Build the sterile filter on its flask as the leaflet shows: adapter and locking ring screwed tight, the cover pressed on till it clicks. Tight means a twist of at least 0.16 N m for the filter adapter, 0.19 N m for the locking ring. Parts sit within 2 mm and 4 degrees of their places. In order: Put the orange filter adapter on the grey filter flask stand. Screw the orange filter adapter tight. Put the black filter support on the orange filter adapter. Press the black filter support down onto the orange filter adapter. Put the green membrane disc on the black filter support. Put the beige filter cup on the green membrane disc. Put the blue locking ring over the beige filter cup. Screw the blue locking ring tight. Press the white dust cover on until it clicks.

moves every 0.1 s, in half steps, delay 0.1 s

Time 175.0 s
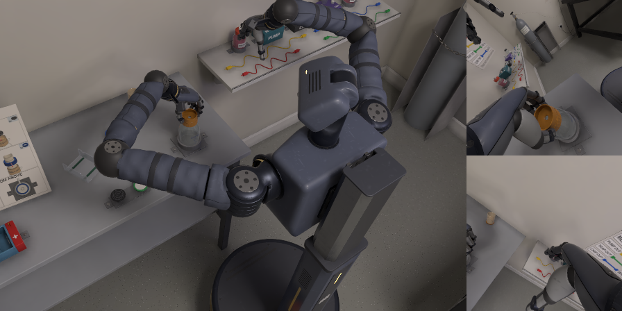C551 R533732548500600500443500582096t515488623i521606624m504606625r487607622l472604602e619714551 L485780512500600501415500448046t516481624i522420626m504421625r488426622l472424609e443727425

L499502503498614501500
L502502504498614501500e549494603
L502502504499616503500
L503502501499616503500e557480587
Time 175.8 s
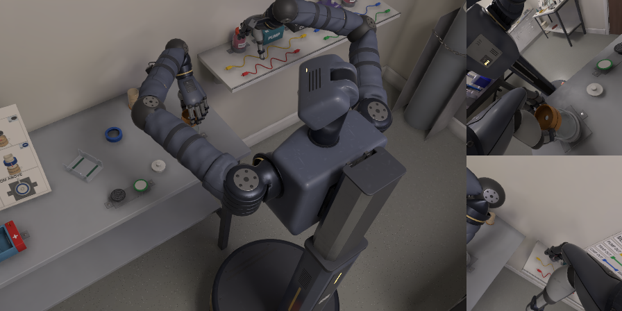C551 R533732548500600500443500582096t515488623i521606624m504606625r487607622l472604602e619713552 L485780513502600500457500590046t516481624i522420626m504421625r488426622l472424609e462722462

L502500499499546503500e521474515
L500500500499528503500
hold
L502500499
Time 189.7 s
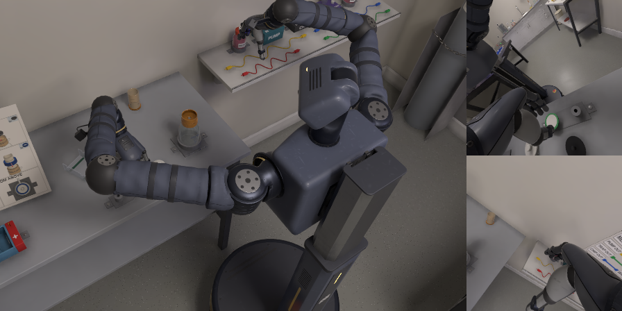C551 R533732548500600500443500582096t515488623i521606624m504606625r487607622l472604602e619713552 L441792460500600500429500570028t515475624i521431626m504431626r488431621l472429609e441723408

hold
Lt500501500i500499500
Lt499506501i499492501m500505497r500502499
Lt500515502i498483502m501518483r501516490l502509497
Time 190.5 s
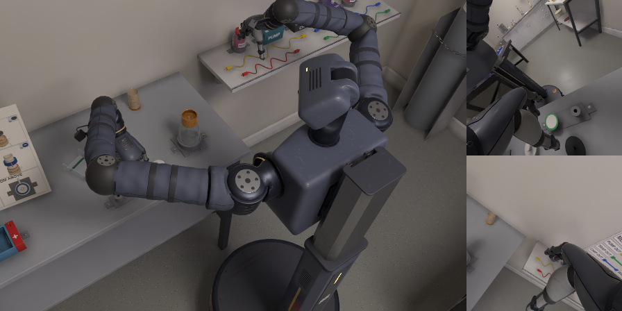C551 R533732548500600500443500582096t515488623i521606624m504606625r487607622l472604602e619713552 L441792460500600500429500570060t515504625i516400625m506457584r490460585l479458587e441723408

Lm500500495r500500492l500500483
Lr500500498
Lt500493501i500503501m500500497r500499496l500500498
L497498503500492500500t500488502i500511501
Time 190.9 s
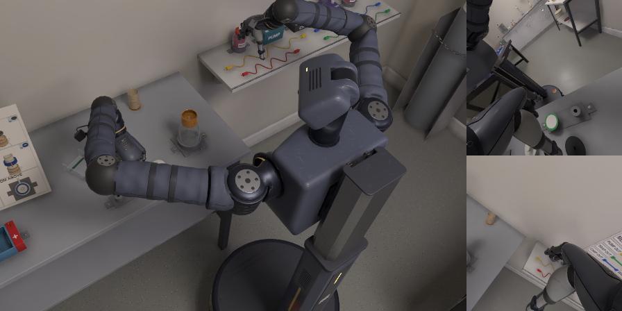C551 R533732548500600500443500582096t515488623i521606624m504606625r487607622l472604602e619713552 L441792460500600500429500570070t515512623i515397625m506457575r490460569l479461561e441723408

L492496507500478500500t500486501i500512501
L486502512500458500500t500488500i500510500
L479512517500438500500t500490499i500509499
L477520518500422500500t500489500i500509500e499510483
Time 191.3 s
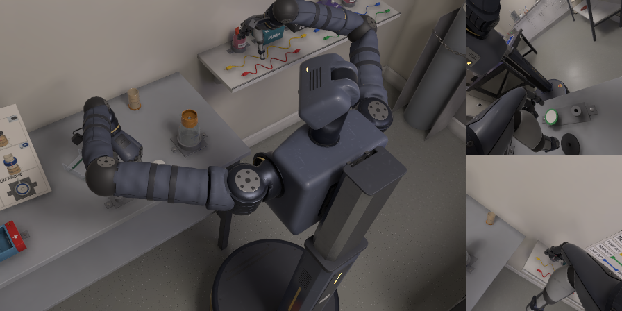C551 R533732548500600500443500582096t515488623i521606624m504606625r487607622l472604602e619713552 L439792462500600500415500552047t515496625i515410626m506457575r490460566l479461560e441724407

L477522518500414500500t500487500i500510500e499512472
L479520517501414502500t500497500i500501500e501510461
L481520517503418501500t500495500i500505500m500500498r500500499l500500499e501512456
L484518513502428499500i500505500m500500499r500501500l500499500e504506457
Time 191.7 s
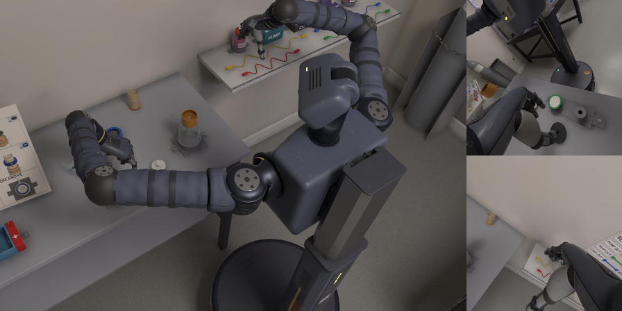C551 R533732548500600500443500582096t515488623i521606624m504606625r487607622l472604602e619712552 L434797466500600499400500492033t515486624i515419626m506457575r490460566l479461560e441726402

L486516512502440499500t500497500i500505500r500501500l501500500
L487514512501454502500t500501500i500501500m500500501r500500501l500500501
L489512509501466502500t500495499i500506499m500500499r500499499l500500499
L492508507502476499500t500498500i500501500m500500501r500499500l499500500
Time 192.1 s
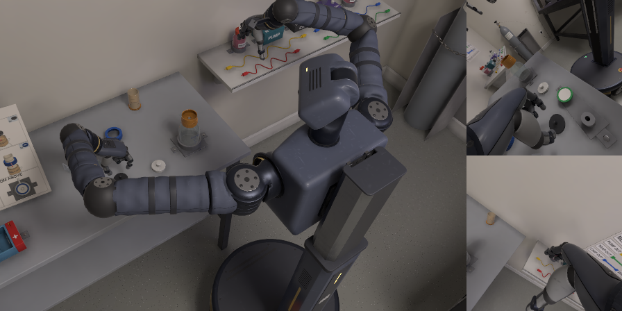C551 R533732548500600500443500582096t515488623i521606624m504606625r487607622l472604602e619713552 L431800469500600499412500452029t515484624i515423626m506457574r490460566l479461560e442728395

L495506504502486499500t500497500i500505500m500499500l500500499
L497504503500492500500t500501500i500498500m500500501l500500501
hold
L498500501501498502500
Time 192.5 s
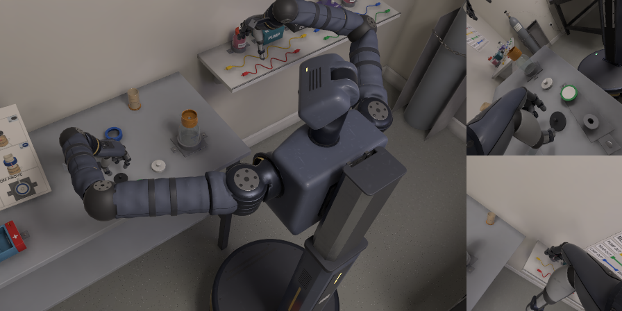C551 R533732548500600500443500582096t515488623i521606624m504606625r487607622l472604602e619713552 L429801470500600500418500443025t515481624i515426625m506456574r490459566l478461559e442729394

hold
L500500500
hold
hold
L504508498t500496500i500505500
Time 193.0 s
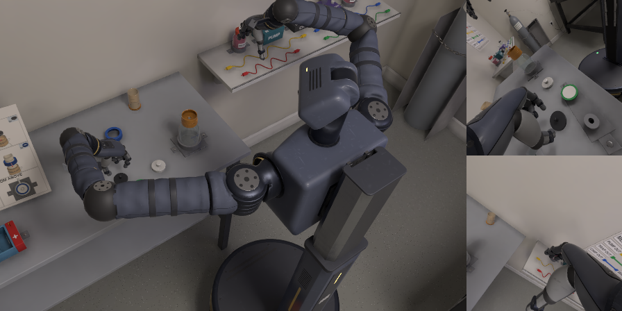C551 R533732548500600500443500582096t515488623i521606624m504606625r487607622l472604602e619713552 L429802470500600500418500443026t515482624i515425625m506457574r490459566l478461560e442729394

L507518495
L507528495t500496500
L506532498t500496500i500505500
L504528498
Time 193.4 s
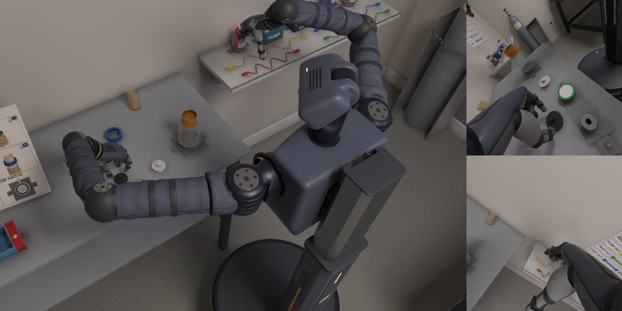C551 R533732548500600500443500582096t515488623i521606624m504606625r487607622l472604602e619713552 L430806469500600500418500443020t515478624i515429625m506457574r490459566l478461560e442730393

L500520500t500497500i500505500
L500512500t500497500i500505500
L500506500t500497500i500505500
Lt500497500i500505500
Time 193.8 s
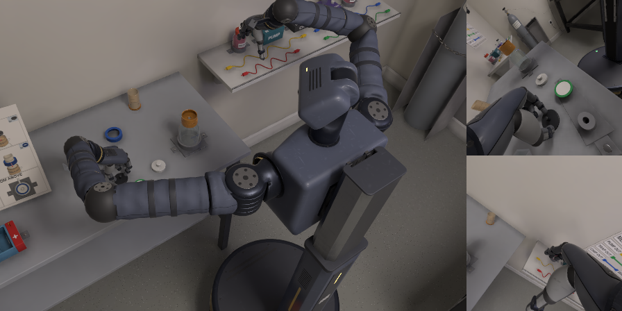C551 R533732548500600500443500582096t515488623i521606624m504606625r487607622l472604602e619713552 L431810469500600500418500443014t515475624i515435625m506457574r490459566l478461560e442731394

Lt500496500i500505500
Li501505500
Lt500496500i501505500
Lt500496500i501505500
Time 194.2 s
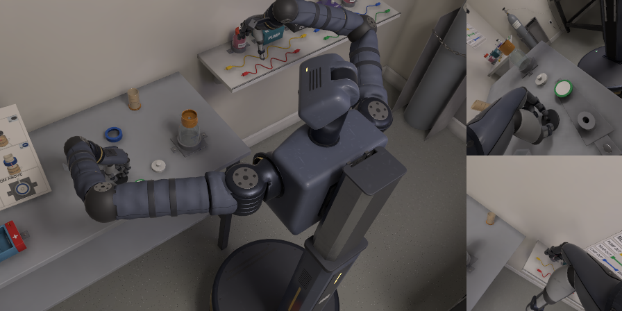C551 R533732548500600500443500582096t515488623i521606624m504606625r487607622l472604602e619713552 L431810469500600500418500443007t515471624i516441626m506457574r490459566l478461560e442732394

Li500505500
Lt499496500i500505500
Lt499496500i500505499
Lt500496500
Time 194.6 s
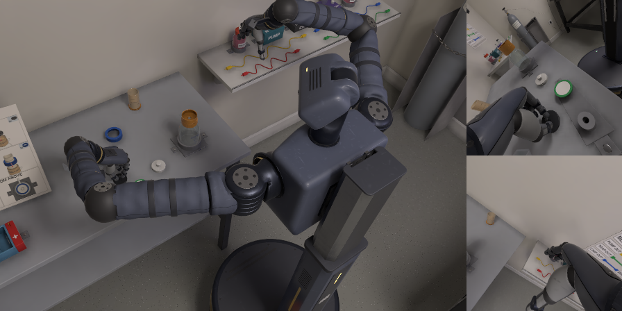C551 R533732548500600500443500582096t515488623i521606624m504606625r487607622l472604602e619713552 L431810469500600500418500443001t515467624i516446626m506457574r490459566l478461560e442732394

Lt501497499i501504498l501500499
Lt501493497i501509497m500500498r500500498l501500498
Rt500502501i500498501m500498500r500498500l500498501 Lt501488496i502513495m500500497r500500497l501500497
Rt500510501i500490501m500489500r500489500l500492504 L502494499m500500497
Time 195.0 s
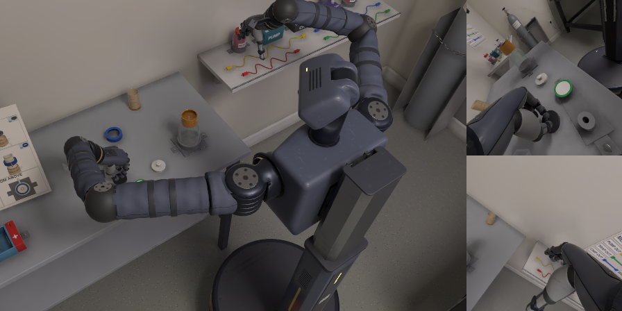C551 R533732548500600500443500582096t515488623i521606624m504606625r487607622l472604602e619713552 L431810469500600500418500443000t515466624i516447625m506457573r490459565l479461559e442732394

Rt500511501i500489501m500488500r500488500l500492504 L502486499m500500497r500500497l501500497
Rt500512500i500488500m500488500r500488500 L500468500m500500497r500500497
Rt500508501i500497500m500499500r500495500l501496502 L501452502499498498500m500500497l500500498e503480492
Rt500502500i500499500m500499500r500499500l501496502 L500432506498492490500t502488496m500500497r500500497l500500498e501474497
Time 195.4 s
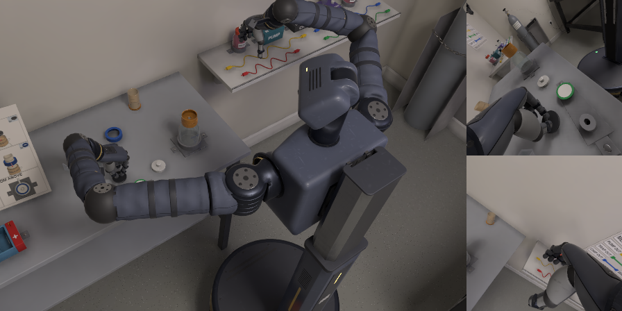C551 R533732548500600500443500582077t515501624i521592625m504593625r488593622l472596606e619713552 L431805469500600500418500443000t515466624i517448625m506456569r490460561l479461556e442731393

R500500500t500509500i500496500m500497500r500498500 L500416511495484478500
R493506499498500505500t501523499i500487501m500492500l500498501 L502412516495476466500m500500497r500500497l500499498
R481514495492500512500t499500500i500499500m500499500 L504418520493472457500
R471522492485500521500t500493500i500502500m500499500 L505428524492468454500m500500497r499499498l500499498
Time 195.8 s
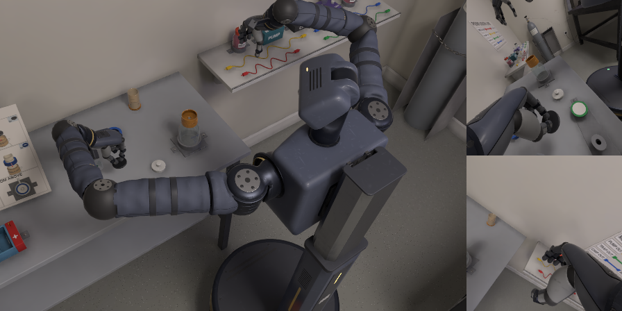C551 R532733548497600498443500582057t516515625i521585626m504589625r488591622l473593608e619713552 L432788472519598498428513432000t515465624i517448625m506456566r491460559l479460553e442726393

R462526492477500533500i500506499m500501500 L510436529490464450500e497518510
R461528490473500539500 L515442531490464448500e497532503
R463526489470500543500 L517448530490462448500m500499498r500499499l500499499
R465526488469500545500 L519452531491462447500
